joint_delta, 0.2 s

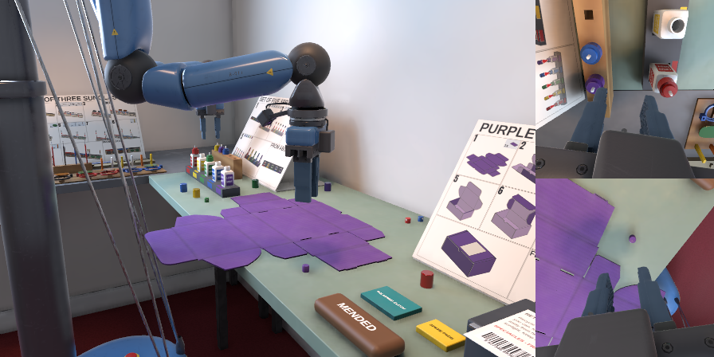R joints 37 -5 105 0 -100 13, 337 -412 147, 0 0 -100, -77 -64 0, 30. L joints 29 13 81 0 -94 -131, 461 426 135, 0 0 -100, -98 20 0, 39. Torso joints 793. Base. Camera -81 -1070 366, 44 86 -24, 89 -46 -1

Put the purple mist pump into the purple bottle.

R501499501501500499500 L478549423500529612500 B500500500
